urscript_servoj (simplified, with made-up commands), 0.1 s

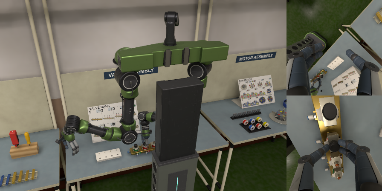R joints -43 2 80 22 -104 46, 324 43 893, 15 -1 -99, 99 -4 15, 20, tips 0 -19 145, 12 18 146, -12 18 146. L joints 93 -4 127 33 -97 134, 123 582 1137, 0 0 -100, 82 57 0, 60, tips 0 39 145, 12 -38 146, -12 -38 147. Torso joints 843. Base. Camera -1059 483 2111, 84 -26 -48, -30 -95 0
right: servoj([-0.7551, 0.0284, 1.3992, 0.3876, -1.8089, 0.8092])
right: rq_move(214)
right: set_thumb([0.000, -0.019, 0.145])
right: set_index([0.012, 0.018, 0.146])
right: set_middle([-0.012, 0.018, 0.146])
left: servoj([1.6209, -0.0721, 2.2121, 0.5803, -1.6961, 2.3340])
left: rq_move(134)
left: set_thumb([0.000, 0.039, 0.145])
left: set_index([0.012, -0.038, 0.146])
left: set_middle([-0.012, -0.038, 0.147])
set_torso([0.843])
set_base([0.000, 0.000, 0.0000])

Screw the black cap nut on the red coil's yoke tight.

right: servoj([-0.7420, 0.0149, 1.4127, 0.4468, -1.7385, 0.9751])
right: rq_move(249)
right: set_thumb([0.000, 0.006, 0.133])
right: set_index([0.012, -0.002, 0.138])
right: set_middle([-0.012, 0.001, 0.139])
left: rq_move(133)
left: set_index([0.012, -0.037, 0.146])
set_base([0.000, 0.000, -0.0004])
